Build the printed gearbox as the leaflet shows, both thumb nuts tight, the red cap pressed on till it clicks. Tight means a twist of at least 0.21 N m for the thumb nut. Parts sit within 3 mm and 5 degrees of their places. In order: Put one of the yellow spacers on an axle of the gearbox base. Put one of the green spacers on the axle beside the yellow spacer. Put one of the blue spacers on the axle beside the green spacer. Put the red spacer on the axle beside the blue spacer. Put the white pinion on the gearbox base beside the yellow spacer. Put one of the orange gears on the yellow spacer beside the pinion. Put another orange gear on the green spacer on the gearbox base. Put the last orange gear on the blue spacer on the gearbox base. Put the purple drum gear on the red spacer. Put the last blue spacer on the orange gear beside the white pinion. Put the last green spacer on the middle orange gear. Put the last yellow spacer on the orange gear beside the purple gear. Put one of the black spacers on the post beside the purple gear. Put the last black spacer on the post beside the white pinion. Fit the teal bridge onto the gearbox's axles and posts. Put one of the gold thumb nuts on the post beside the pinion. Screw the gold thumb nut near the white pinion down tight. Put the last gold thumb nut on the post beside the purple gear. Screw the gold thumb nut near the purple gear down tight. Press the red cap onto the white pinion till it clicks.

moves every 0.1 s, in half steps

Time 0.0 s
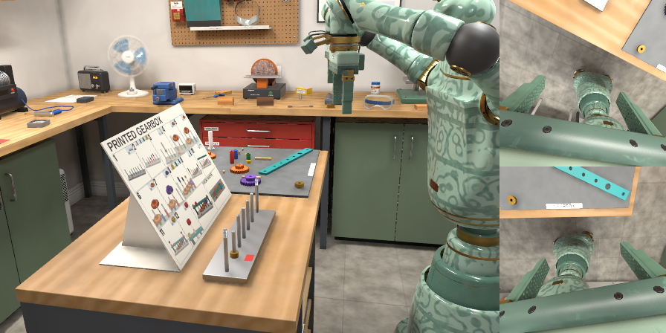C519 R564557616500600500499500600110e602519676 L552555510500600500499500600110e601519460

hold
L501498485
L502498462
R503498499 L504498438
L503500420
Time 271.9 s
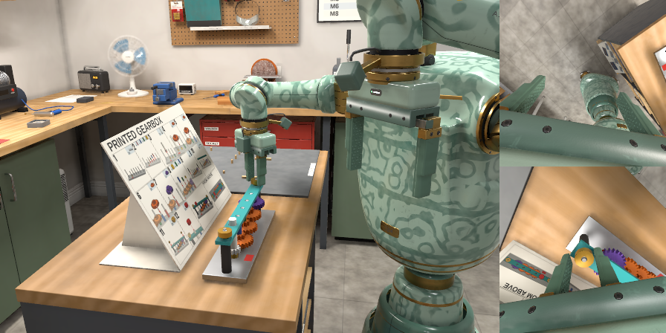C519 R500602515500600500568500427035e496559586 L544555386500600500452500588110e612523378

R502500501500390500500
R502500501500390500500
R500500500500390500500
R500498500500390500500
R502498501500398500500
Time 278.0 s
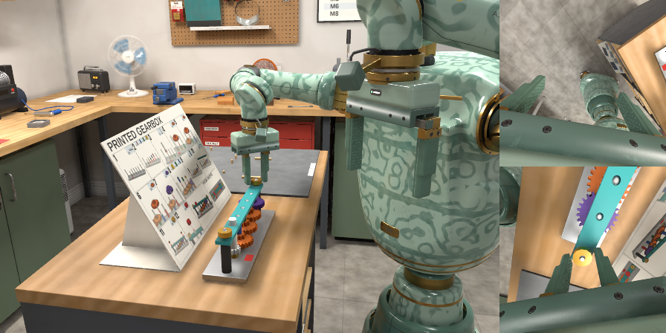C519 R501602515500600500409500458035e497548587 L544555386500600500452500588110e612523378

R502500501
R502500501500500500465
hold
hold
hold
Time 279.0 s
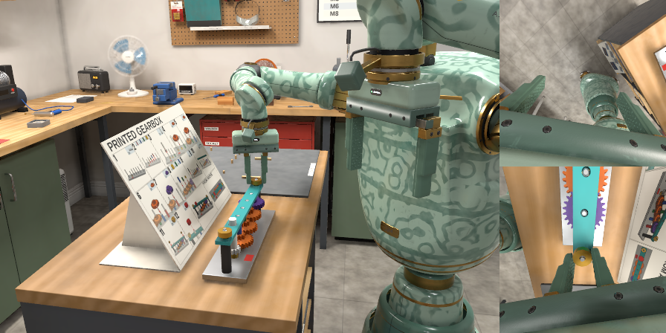C519 R501602515500600500400500502026e497546587 L544555386500600500452500588110e612523378

R500498500500546500500
R498498499500516500500
hold
hold
R498498499499534502500
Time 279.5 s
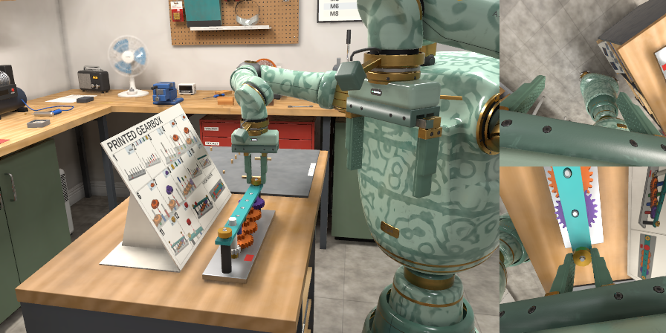C519 R501602515501600500402501517025e497545587 L544555386500600500452500588110e612523378

R498498499499566502500
R497498501500580500500
R497498501500582500500
R497498501500580500500
R497498501500574500500
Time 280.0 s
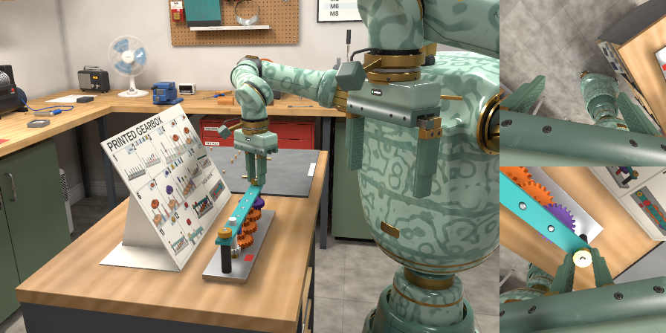C519 R501602514501600500432501573026e497541587 L544555386500600500452500588110e612523378

R497498501502546501500
hold
hold
hold
R498498504499502502515
R498498504499502502511
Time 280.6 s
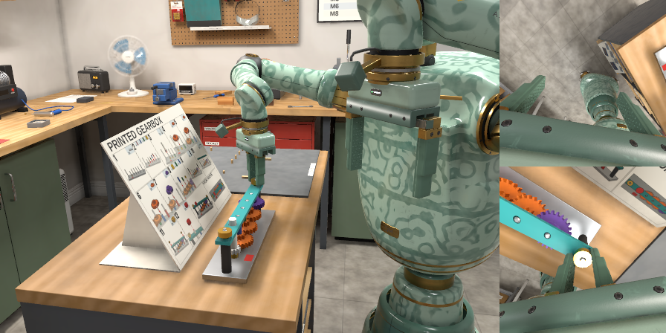C519 R501602514500600500447500585028e497540587 L544555386500600500452500588110e612523378

R498498504500502500500
R502500501
R500490504
R498470512500498500500
R492464536500494500521
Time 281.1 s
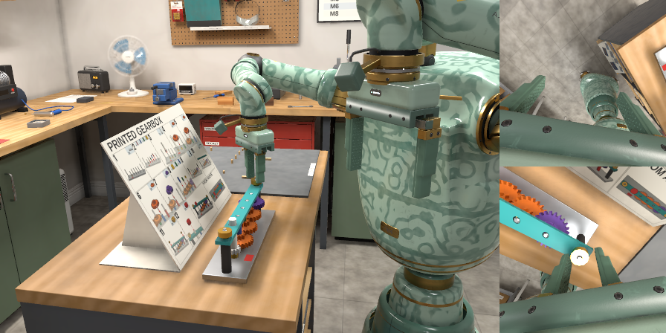C519 R500599516500600500448500585037e498539588 L543555386500600500452500588110e612523378

R482472570500488500500
R474484593500482500500
R467492603502480501500
R465496602502482501500
R467496598502482501500
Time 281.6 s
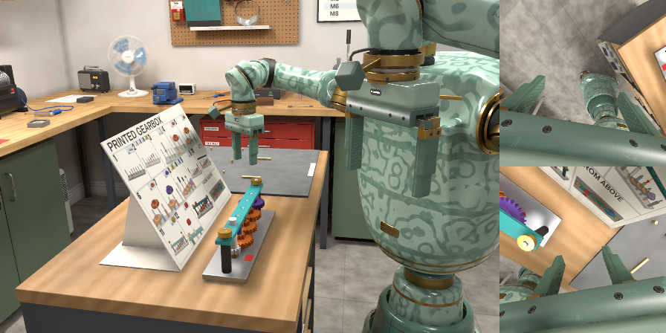C519 R492595539500600499436501577058e512546609 L544555386500600500452500588110e612523378

R465498597502480501500
R462500598502480501500
R459502596502482501500
R454504596502482501500
R451502594502480501500
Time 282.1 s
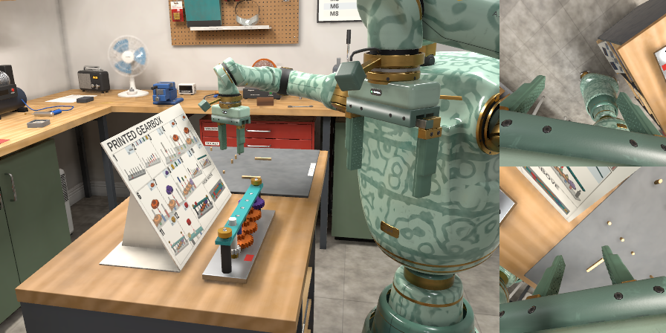C519 R482595565500600499423501564058e526554621 L544555386500600500452500588110e612523378

R446500591502480501500
R440500588502480501500
R439498587502482501500
R434498587504482502500
R430500582504480502500
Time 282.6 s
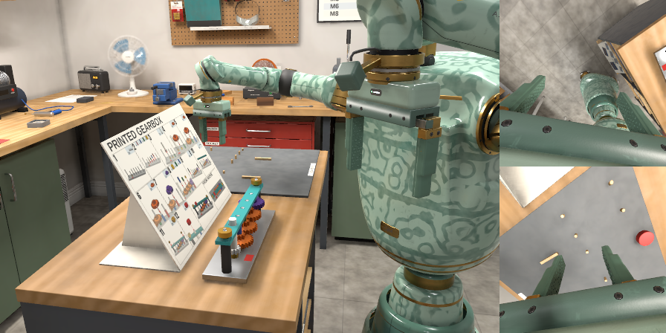C519 R466595589500600499413501549058e528555623 L544555386500600500452500588110e612523378

R426502581502480501500
R427504579501482503500
R430518574501482503500
R437538566503484504500e460484469 Le499500502
R449560552504488502500
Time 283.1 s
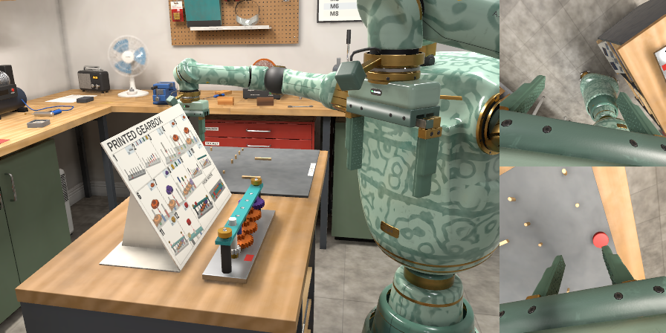C519 R447600608501600498406501533058e518551616 L544555386500600500452500588110e612523378

R465576535503492504500
R482578520503494504500
R492560510
R498536504
hold
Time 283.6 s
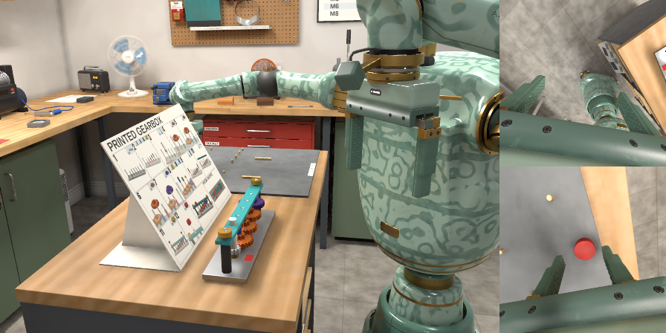C519 R442616613500600499404500529058e514553612 L543555386500600500452500588110e612523378

hold
hold
R496510503
R495522504
R496526503
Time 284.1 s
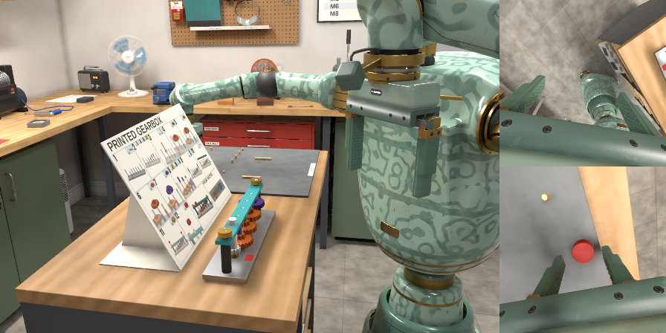C519 R441619614499600500404500529058e513554611 L544555386500600500452500588110e612523378

R499522502
R502514501
R502508501
hold
R500500500
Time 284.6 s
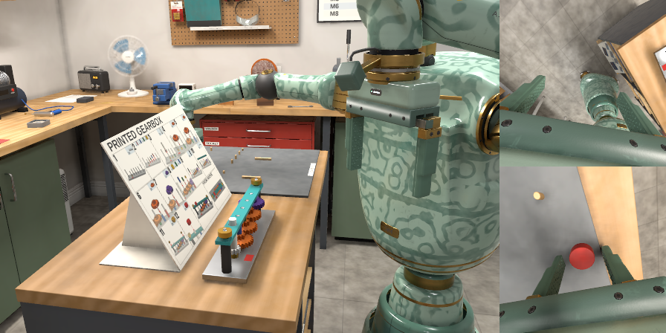C519 R441623614499600500404500529058e513555611 L544555386500600500452500588110e612523378

R501500498501500498460
R501498498501500498460
R500498500500500500460
R501498503499500502465
R502498501
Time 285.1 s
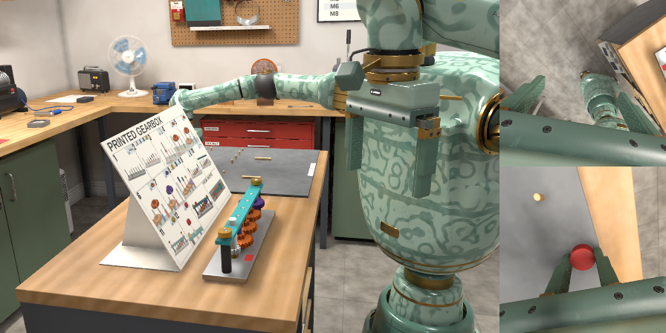C519 R441623614500600500404500529035e512555610 L543555386500600500452500588110e612523378

R502492501500500500500
R500482500
R500470500
R502466501
R502476501
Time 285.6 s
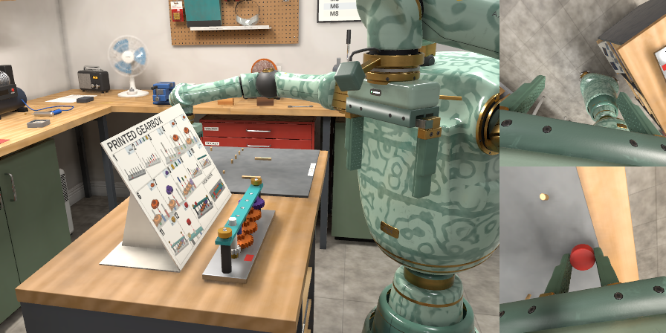C519 R441617614500600500404500529035e513553611 L544555386500600500452500588110e612523378

hold
hold
hold
R502472496
R507444492
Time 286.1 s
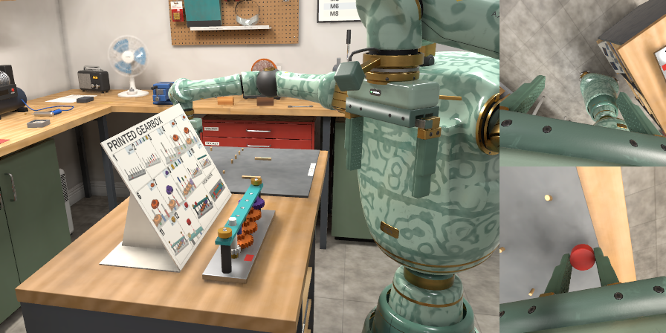C519 R441613614500600500404500529035e514553612 L543555386500600500452500588110e612523378

R518422480500502500500
R533416465501504498500
R550430445501506498500
R562452432499508497500
R571476425499510497500
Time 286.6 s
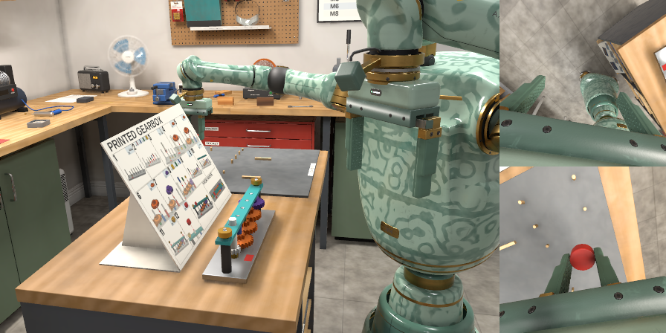C519 R453595601499600501406499534035e522552618 L544555386500600500452500588110e612523378

R574492419499510497500
R574498415496510498500
R575500413497510496500
R573500412497510496500
R569500412499510497500
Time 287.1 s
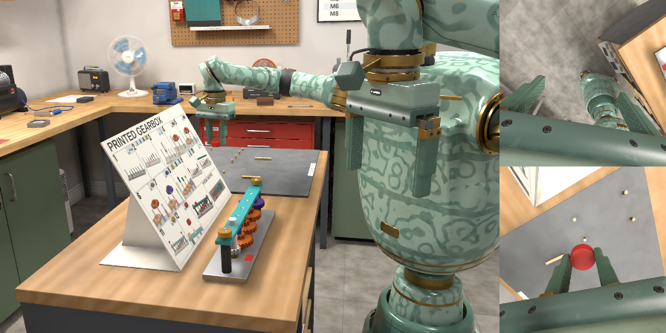C519 R472595578499600500410499543035e528555622 L544555386500600500452500588110e612523378

R565500410499510497500
R563500409498510499500
R561502406496510498500
R557502404497510496500
R549500402499510497500e449466461 Le500502500
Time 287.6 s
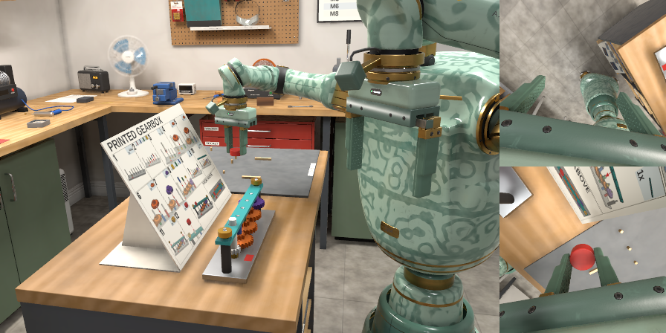C519 R488595553500600500414499552035e521552618 L544555386500600500452500588110e612523378

R544498399498512499500
R535496394498512499500
R531500389499510497500
R522500389498510499500
R516500388498510499500
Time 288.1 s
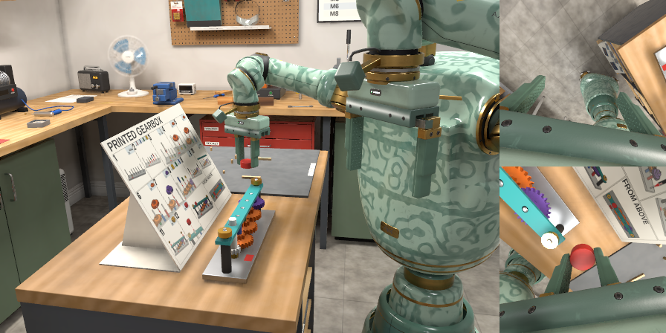C519 R495595524499600501420499560035e504540598 L543555386500600500452500588110e612523378

R508498390496510498500
R500500391497512501500
R493500391497512501500
R490500390498510499500
R485500389498508499500
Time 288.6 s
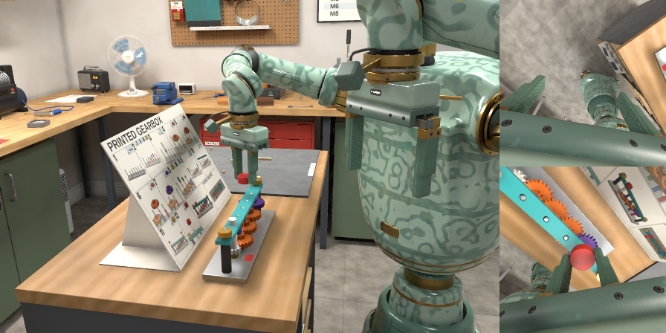C519 R494594495500600501427499568035e494533569 L544555386500600500452500588110e612523378

R485500389497510501500
R486498388497510501500
R486498388497510501500
R486506392497510501500
R488512405497508501500
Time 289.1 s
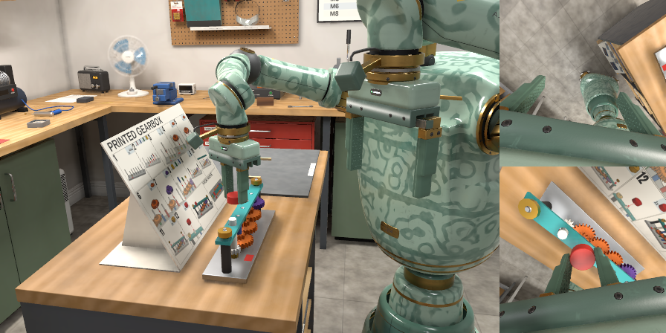C519 R490594468500600501433500574035e494533540 L544555386500600500452500588110e612523378

R491516433497506501500
R496518461
R500512484
hold
hold
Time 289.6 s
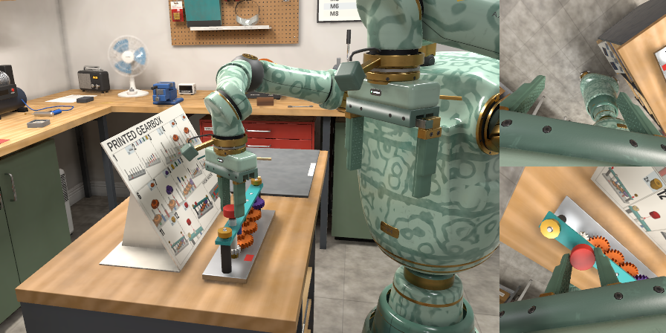C519 R489598458500600500435500576035e496536530 L544555386500600500452500588110e612523378

R503504499
R503510499
R500512500
R500512500
R499512502
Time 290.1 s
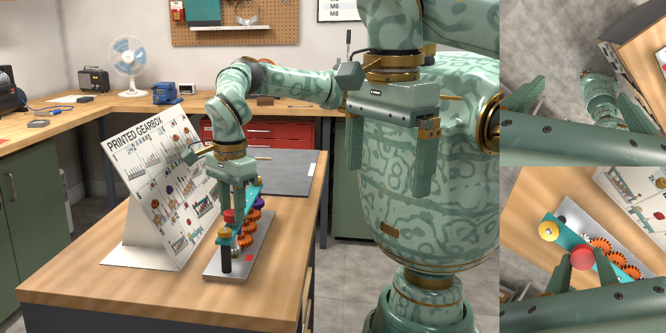C519 R489601458500600500435500576035e495538530 L544555386500600500452500588110e612523378

R499514502501500503500
R499514502
R502512501
R500512500
hold
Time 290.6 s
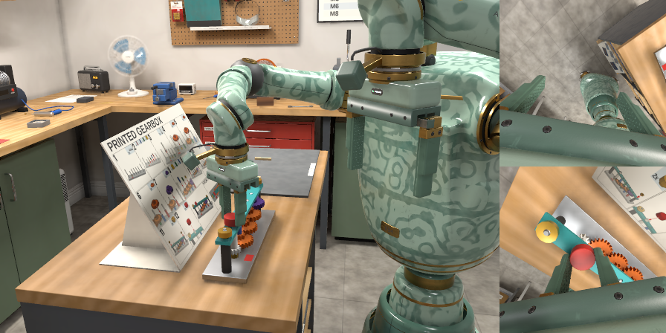C519 R489602458499600500435500576035e495539530 L544555386500600500452500588110e612523378

R497504501
R498498504500500500500
R498492504
R499488502
hold
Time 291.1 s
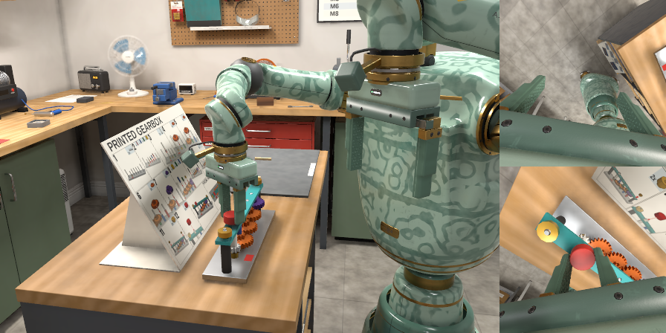C519 R489601458500600500435500576035e495538530 L544555386500600500452500588110e612523378

hold
R499498502
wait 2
R499504502
R499508502500500500515
R499508502500500500510
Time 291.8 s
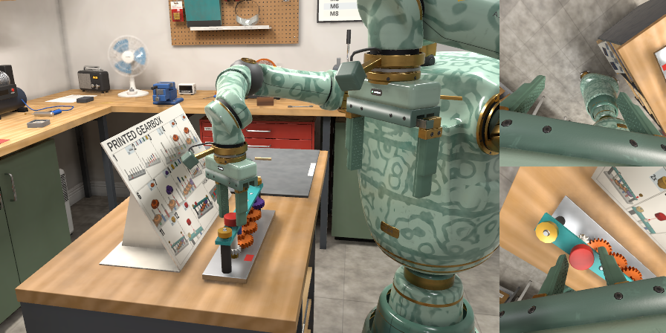C519 R488602458500600500435500576050e495539530 L544555386500600500452500588110e612523378

hold
hold
R502494501
R502478501
R502460501
